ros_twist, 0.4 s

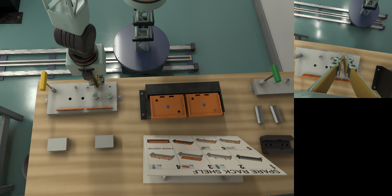R 626 -253 61, 0 0 -100, -1 100 0, 8. Base. Camera 977 -108 871, -32 8 -94, 7 100 6

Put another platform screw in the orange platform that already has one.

twist: {linear: {x: 0.004, y: 0.016, z: 0.136}, angular: {x: 0.00, y: 0.00, z: 0.00}}
gripper: {position: 0.000}
cmd_vel: {linear: {x: 0.000, y: 0.000}, angular: {z: 0.000}}
